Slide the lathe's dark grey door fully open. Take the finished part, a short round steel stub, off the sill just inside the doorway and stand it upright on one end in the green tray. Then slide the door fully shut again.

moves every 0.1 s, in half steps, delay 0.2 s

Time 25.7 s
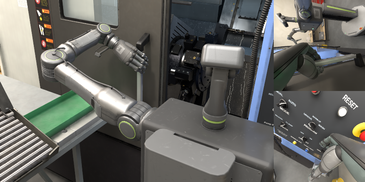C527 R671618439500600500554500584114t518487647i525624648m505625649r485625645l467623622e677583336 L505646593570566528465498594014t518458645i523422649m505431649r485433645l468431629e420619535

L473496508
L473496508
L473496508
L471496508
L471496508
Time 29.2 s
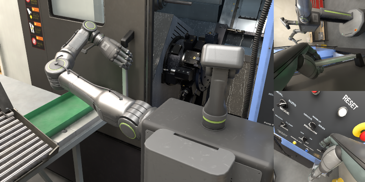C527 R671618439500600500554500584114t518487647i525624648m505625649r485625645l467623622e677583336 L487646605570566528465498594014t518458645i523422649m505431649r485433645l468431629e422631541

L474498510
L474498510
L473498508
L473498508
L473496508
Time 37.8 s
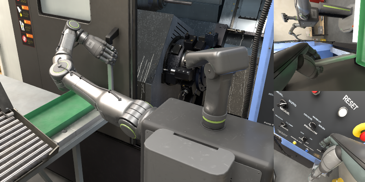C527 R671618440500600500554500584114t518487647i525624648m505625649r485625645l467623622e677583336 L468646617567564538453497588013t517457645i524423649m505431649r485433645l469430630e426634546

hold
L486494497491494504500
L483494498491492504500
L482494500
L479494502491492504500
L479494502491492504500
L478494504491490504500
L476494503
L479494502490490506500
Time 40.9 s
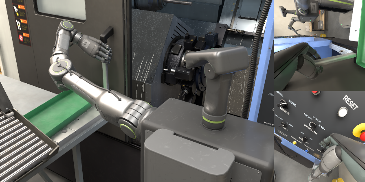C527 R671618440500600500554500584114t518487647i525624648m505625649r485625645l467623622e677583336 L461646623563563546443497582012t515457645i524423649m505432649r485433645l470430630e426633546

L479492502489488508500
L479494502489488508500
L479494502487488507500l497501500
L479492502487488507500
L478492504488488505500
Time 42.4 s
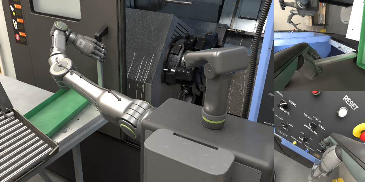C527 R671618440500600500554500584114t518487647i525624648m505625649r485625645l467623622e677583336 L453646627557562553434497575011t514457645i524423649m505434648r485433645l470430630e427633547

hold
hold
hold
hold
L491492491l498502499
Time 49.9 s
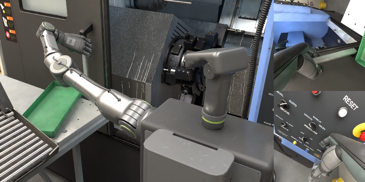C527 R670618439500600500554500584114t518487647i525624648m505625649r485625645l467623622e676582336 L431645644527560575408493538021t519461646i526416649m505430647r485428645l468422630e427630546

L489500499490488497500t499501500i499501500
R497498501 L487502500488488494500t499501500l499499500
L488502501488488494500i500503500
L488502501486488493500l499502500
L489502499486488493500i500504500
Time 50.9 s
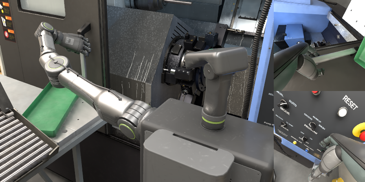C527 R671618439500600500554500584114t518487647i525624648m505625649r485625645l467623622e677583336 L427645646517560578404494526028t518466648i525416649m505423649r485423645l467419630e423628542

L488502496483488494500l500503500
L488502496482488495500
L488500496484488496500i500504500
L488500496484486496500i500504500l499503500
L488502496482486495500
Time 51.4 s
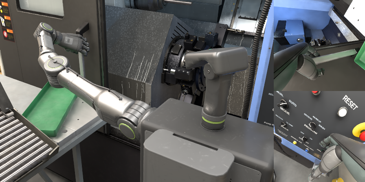C527 R671618439500600500554500584114t518487647i525624648m505625649r485625645l467623622e677583336 L424645647513561578402496520028t518466648i525417649m505423649r485423645l468420630e422628540

L488502496482486495500i500505499
L486500497482488495500
L487500498484488496500i500506499
L487500498484488496500l498504499
L487500498482486495500
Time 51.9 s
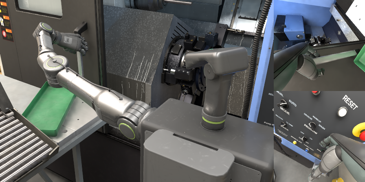C527 R671618439500600500554500584114t518487647i525624648m505625649r485625645l467623622e677583336 L421645648508562578401497513028t518466648i525417650m505423649r485423645l468420630e421627540

L488500496482486495500
L491500495i500506498
hold
L499498493484494496500l497502501
hold
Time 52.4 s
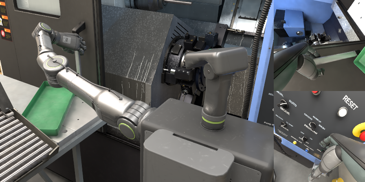C527 R670618439500600500554500584114t518487647i525624648m505625649r485625645l467623622e677583336 L419645649504563577400498507028t518466648i525418649m505423649r485423645l468421629e422627540

Ll497501501
Ll496502500
hold
L499500493486496497500
L496500494486494497500
L494500495486492497500
L491500495486490497500
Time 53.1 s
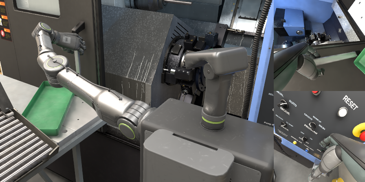C527 R671618439500600500554500584114t518487647i525624648m505625649r485625645l467623622e677583336 L418645649504564577400498506028t518466648i525418649m505423649r485423645l467421630e422627540

L490500497486490497500
L490500497486490497500i501505499
L490500497487490495500l496501500
L490502497
L487502498485490494500
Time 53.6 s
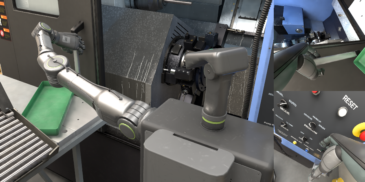C527 R671618439500600500554500584114t518487647i525624648m505625649r485625645l467623622e677583336 L417645650500564577400498503028t518466648i525418649m505423649r485423645l467421630e422627540

L485502499485490494500
L497504501498500499500i499506499l496503500
hold
hold
Ll495504500
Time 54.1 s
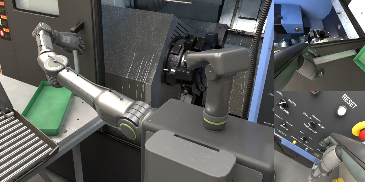C527 R671618439500600500554500584114t518487647i525624648m505625649r485625645l467623622e677582336 L416645651497560580400494501028t518466648i526417649m505423649r485423645l469419630e421626538

L499504493488498492500
L498504495
hold
Li500504500
Li500503500
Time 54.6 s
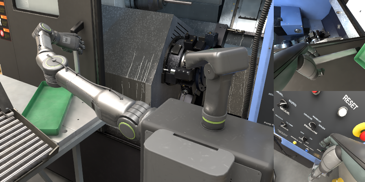C527 R671618439500600500554500584114t518487647i525624648m505625649r485625645l467623622e677583336 L416645651499560580400494503027t518466648i525419649m505423649r485423645l466422630e420627539

hold
hold
L499504493t500504500i500498499m500496500r500495500l497497500
L503504490491498495500t500508500i500493500m500492500r500492500l499494500
L508506484491502495500t500510500i500487500m500490500r500490500l500492500
L513508480491506495500t500511500i500485500m500489500r500490500l501489500
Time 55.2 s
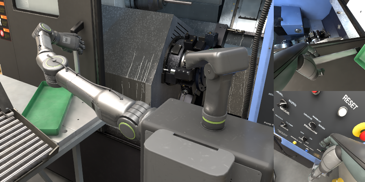C527 R671618439500600500554500584114t518487647i525624648m505625649r485625645l467623622e677583336 L416645651499560580400495502034t517469648i525416649m505419649r485418645l465418630e420626538

L513506475493508496500t500510500i500488500m500490500r500490500l502484499
L512502472495510497500i500495500l502490500
L508502466494510499500
L506506462494512499500i500502500
L499512462493512501500i500503500
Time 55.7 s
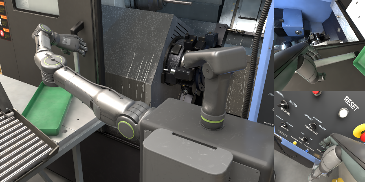C527 R670617440500600500555500584114t518487647i525624648m505625649r485625645l467623622e678584336 L418647647504564577400497508062t517482648i525401649m505406649r485405645l468402630e419624536

R499500497 L496516460491514500500i500503500
L492516453490516502500i500503500
L496516451487518503500
L509510451480514503500
L525504455473510504500
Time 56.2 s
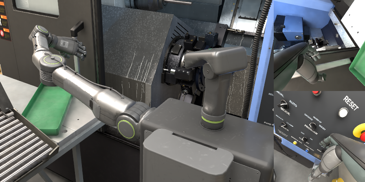C527 R670618440500600500554500584114t518487647i525624648m505625649r485625645l467623622e677583336 L418651639511568573402497518060t517483648i525405649m505406649r485405645l468402630e418623534

L542500458468508506500
L550500458466506510500
L557500459465506511500
L560500461465506516500
L566500464469506518500
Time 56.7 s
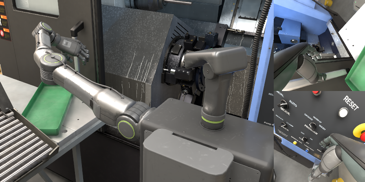C527 R670618440500600500554500584114t518487647i525624648m505625649r485625645l467623622e677583336 L425653631511582557403497524060t517483648i525405649m505406649r485405645l468402630e419621535

L570502468470506519500
L577504472473504522500
L583504475477504522500
L586506477479504523500
L590508478484504523500
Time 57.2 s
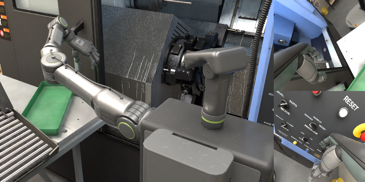C527 R670618440500600500554500584114t518487647i525624648m505625649r485625645l467623622e677583336 L438654625500592538405488529060t517483648i525405649m505406649r485405645l468402630e421623538

L593514480487502520500
L596518484490500520500
L599522488491500513500
L603526492492498512500
L606530496494496508500
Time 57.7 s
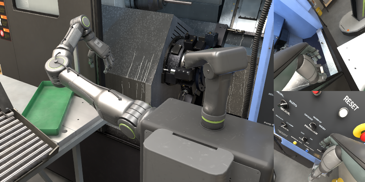C527 R670618440500600500554500584114t518487647i525624648m505625649r485625645l467623622e677583336 L456658621487595529408477532060t517483648i525405649m505406649r485405645l468402630e424630544

L606536498493494505500
L606542503494492504500
L607546505493492501500
L608548508491490500500
L609550506491488500500
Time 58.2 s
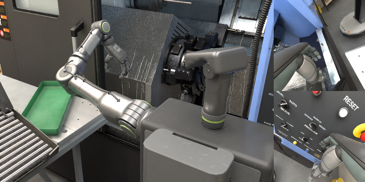C527 R670618440500600500554500584114t518487647i525624648m505625649r485625645l467623622e677583336 L477666622481595523408475529060t517483648i525405649m505406649r485405645l468402630e434644554

L610552505492488498500
L610556505492488498500
L611558503490486497500
L611560503489486499500
L608560499489486499500
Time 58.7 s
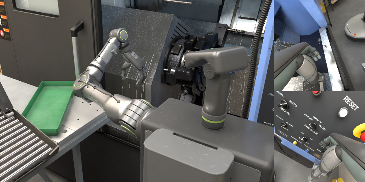C527 R670618440500600500554500584114t518487647i525624648m505625649r485625645l467623622e677583336 L499677623480597515405477523060t517483648i525405649m505406649r485405645l468402630e449660563

L603562496491486500500
L598564492491486500500
L595568490493486501500
L590570487493488501500
L584572485496488500500
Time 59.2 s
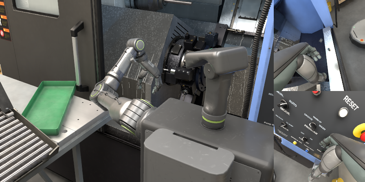C527 R670618440500600500554500584114t518487647i525624648m505625649r485625645l467623622e677583336 L519690623478597506404478514060t517483648i525405649m505406649r485405645l468402630e466673568

L578574479496488498500
L573574477499488497500
L566572476500488496500
L560572475500488496500
L555570472501486494500
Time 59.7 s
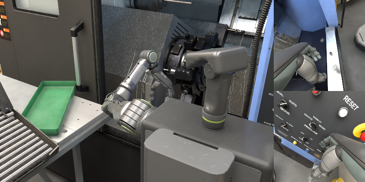C527 R670618440500600500554500584114t518487647i525624648m505625649r485625645l467623622e677583336 L535705619478598502403478507060t517483648i525405649m505406649r485405645l468402630e477687566

L551570470502486492500
L545568469504486488500
L541566469505488489500
L536564469506488488500
L535560471505488487500
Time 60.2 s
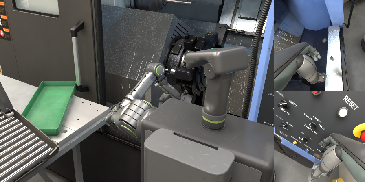C527 R670618440500600500554500584114t518487647i525624648m505625649r485625645l467623622e677583336 L545720614483599501401483497060t517483648i525405649m505406649r485405645l468402630e480699560

L532558472505488487500
L532554473505488487500
L526552475505488487500
L523548476505488487500
L521544477505490487500
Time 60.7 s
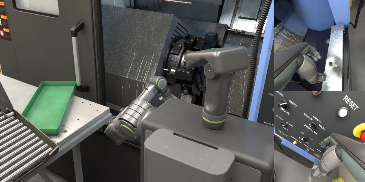C527 R670618440500600500554500584114t518487647i525624648m505625649r485625645l467623622e677583336 L553732609491600503401492488060t517483648i525405649m505406649r485405645l468402630e480710551

L516540477504490488500
L511528483
L505514489
hold
hold
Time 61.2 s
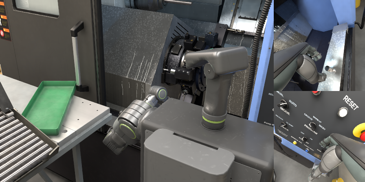C527 R670618440500600500554500584114t518487647i525624648m505625649r485625645l467623622e677583336 L556739605498600505402499482060t517483648i525405649m505406649r485405645l468402630e478717545

hold
L498510499498500499500t501498500i500502500m500501500r500502500l500501500
L498522499t501495500i500505500m500505500r500505500l500504500
L500534500496498498500
L500542500t500496500i500505500m500504500r500505500l499504500
L499546502496498498500t500496500i500502500m500501500l499504500
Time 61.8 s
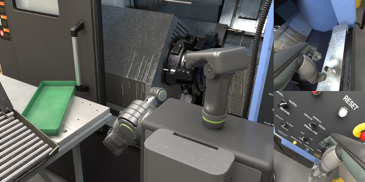C527 R670618440500600500554500584114t518487647i525624648m505625649r485625645l467623622e677583336 L556741605498600504402499482054t518480648i525409649m505409649r485408645l468405630e479718544

L497550501496498498500t501483497i500509499m500504499l500503500
L499550502496498498500t500499500i500501500m500502500l500501500
L500548500496498498500t500493499i500505499m500503500l500501500
L500544500496498498500t499508502i500497501m500499501
L500536500t499505501
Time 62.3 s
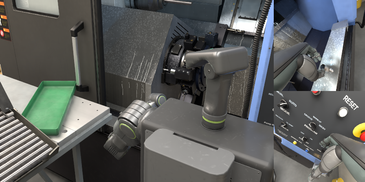C527 R670618440500600500554500584114t518487647i525624648m505625649r485625645l467623622e677583336 L557751605499600501402499481039t518470647i525415649m505413648r485412645l467409630e480721540

L500522500
Lt500502500
L499502497
hold
hold
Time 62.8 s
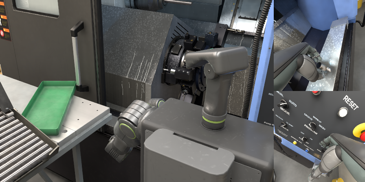C527 R670618440500600500554500584114t518487647i525624648m505625649r485625645l467623622e677583336 L557757605500600500402500480045t518475648i525413650m505412649r485412645l467410630e481723539

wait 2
Lt500497500i500503500m500502500r500502500l500501500
Lt500494500i500507500m500505500r500505500l500505500
Lm500505500r500505500
Lt500495500i500507500m500505500r500505500l500505500
Lt500495500i500507500m500505500r500505500l500505500
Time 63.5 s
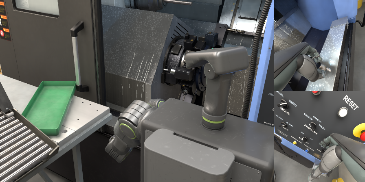C527 R670618440500600500554500584114t518487647i525624648m505625649r485625645l467623622e677583336 L557757605500600500402500480037t518472648i525418650m505416649r485416645l467413630e481723539

Li500507500m500505500r500505500l500505500
L500498500t500501500i500507500m500505500r500505500l500505500
Li500507500m500505500r500505500l500505500
Lm500505500r500505500l500505500
Li500501499m500505500r500505500l500506500
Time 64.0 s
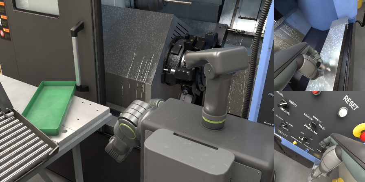C527 R670618440500600500554500584114t518487647i525624648m505625649r485625645l467623622e677583336 L557757605500600500402500480025t518468648i525428650m505424649r485423645l467421630e481723539

Lm500505500r500505500l500506500
Lm500505500r500505500l500506500
Lm500505500r500505500l500506500
Lm500505500r500505500l500506500
Lt500496500m500501500r500504500
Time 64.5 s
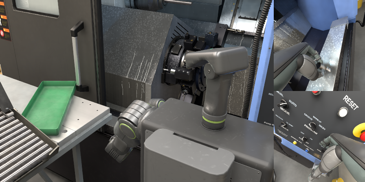C527 R670618440500600500554500584114t518487647i525624648m505625649r485625645l467623622e677583336 L557757605500600500402500480022t518470648i525430649m505432649r485432645l467430630e481723539

Lt501489498i500504499m500501499
Lt501485497i500506498m500502498
Lt501489497i500505498m500503498
Lt500489497i499506498m500505498
Lt500487497i499507498
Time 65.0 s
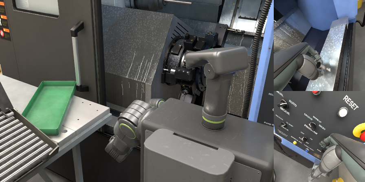C527 R670618440500600500554500584114t518487647i525624648m505625649r485625645l467623622e677583336 L557757605500600500402500480018t518466648i525430649m504432649r485436645l467435630e481723539

hold
hold
hold
L498490499500502500500
L498482499500504500500
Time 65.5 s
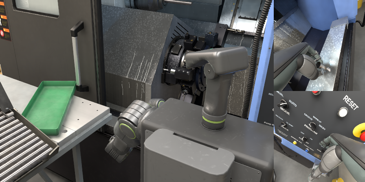C527 R670618440500600500554500584114t518487647i525624648m505625649r485625645l467623622e677583336 L557757605500600500402500480017t518466648i525430649m504432650r485436645l467435630e481723539

L501472498498508499500
L501464498498510499500
L499458497498514499500
L496454498500514500500t500486496i500509497m501506497
L496448500500516500500t501484496i500510497m501507497
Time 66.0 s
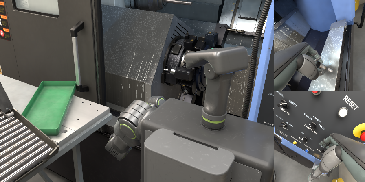C527 R670618440500600500554500584114t518487647i525624648m505625649r485625645l467623622e677583336 L557752605500600499401500485017t518466648i525430649m504432650r485436645l467435630e481720541

L496442503500518500500t501482495i499511496m501507496
L495438502498520499500
L492434503499520502500
L487428503499522502500
L483424503499522502500
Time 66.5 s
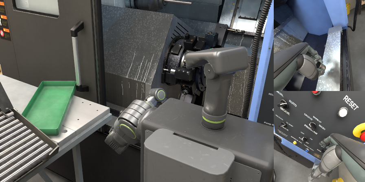C527 R670618440500600500554500584114t518487647i525624648m505625649r485625645l467623622e677583336 L556741606500600499400500498017t518466648i525431649m504432649r485436645l467435630e481714548

L479418505500522500500
L477416506500522500500
L473412509500524500500
L468410510499524502500
L463408510499522502500
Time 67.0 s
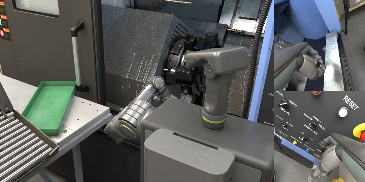C527 R670618440500600500554500584114t518487647i525624648m505625649r485625645l467623622e677583336 L552726607499600499401499513017t518466648i525431649m504432649r485436645l467435630e479705555

L458406512499522502500
L452404514499520502500
L445402515499520502500
L439404514499518502500
L431406512500516500500
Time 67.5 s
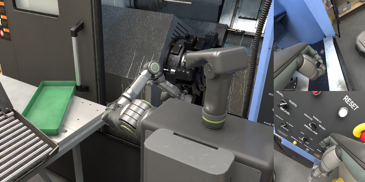C527 R670618440500600500554500584114t518487647i525624648m505625649r485625645l467623622e677583336 L544708610498600499404499528017t518466648i525431649m504432649r485436645l467435630e475691563

L424406508498514499500
L416406506498512499500
L411408504500510500500
L409412503
L404418503500504500500
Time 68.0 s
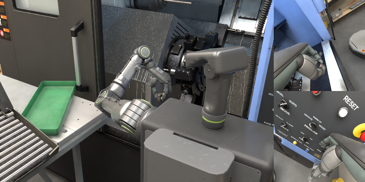C527 R670618440500600500554500584114t518487647i525624648m505625649r485625645l467623622e677583336 L529689612499600499407499537017t518466648i525431649m504432649r485436645l467435630e466676567

L400422503501502498500
L393426499
L387430496500498500500
L386434494500496500500
L388434494500494500500
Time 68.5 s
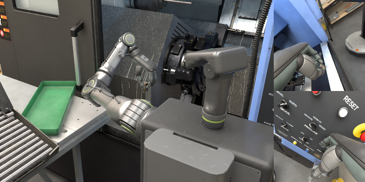C527 R670618440500600500554500584114t518487647i525624648m505625649r485625645l467623622e677583336 L509674612500600500408500539017t518466648i525431649m504432649r485436645l467435630e451661564

L386438494502492501500
L382440494501490503500
L380444493501490503500
L379448490501488503500
L381452491501486503500
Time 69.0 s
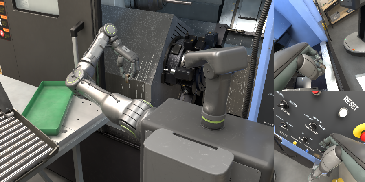C527 R670618440500600500554500584114t518487647i525624648m505625649r485625645l467623622e677583336 L485663612500600500406500534017t518466648i525431649m504432649r485436645l467435630e437647556

L381458491503486504500
L382468494500484504500
L384476494500482504500
L386486498498480504500
L387492501499478502500
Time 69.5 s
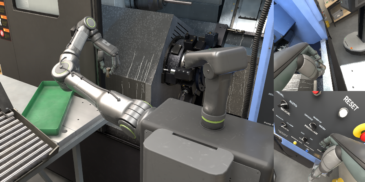C527 R670618440500600500554500584114t518487647i525624648m505625649r485625645l467623622e677583336 L461656611499600500403499524017t518466648i525431649m504432649r485436645l467435630e427634547

L390500500498476499500
L391508498498474499500
L395514498498470499500
L397518499498468499500
L402522502497466501500
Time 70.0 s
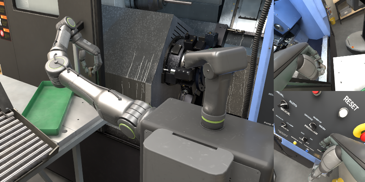C527 R670618440500600500554500584114t518487647i525624648m505625649r485625645l467623622e677583336 L439656612500600499400500507017t518466648i525431649m504432649r485436645l467435630e423628541

L409526503497464501500
L416530506499464502500
L420536506499462502500
L427538506499460502500
L432540506499458502500
